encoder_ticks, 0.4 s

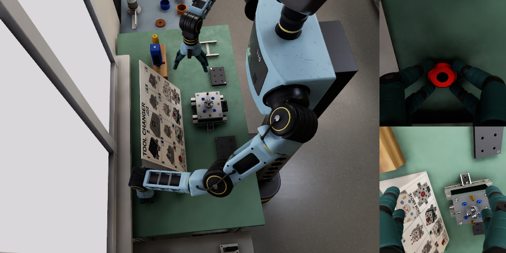R joints 10 75 -43 136 59 -72 -113, 301 -234 1030, 3 14 -99, -98 20 0, 112, tips 19 -66 131, 19 66 131, -19 66 131, -19 -66 131. L joints 37 20 -47 45 -137 68 104, 518 258 855, 0 0 -100, 3 100 0, 23, tips 18 19 131, 19 -20 131, -19 -19 131, -19 18 131. Torso joints 918. Base. Camera 340 538 2106, -1 -41 -91, -100 8 -2
2159,2897,1561,3590,2715,1225,759,112,19,-66,131,19,66,131,-19,66,131,-19,-66,131,2474,2278,1514,2563,486,2823,3230,23,18,19,131,19,-20,131,-19,-19,131,-19,18,131,918,0,0,2048

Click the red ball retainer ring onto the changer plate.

2159,2897,1561,3591,2715,1225,759,112,19,-67,131,19,66,131,-19,66,131,-19,-66,131,2474,2279,1514,2566,486,2825,3231,8,18,11,128,19,-7,127,-19,-7,127,-19,6,127,917,0,0,2048
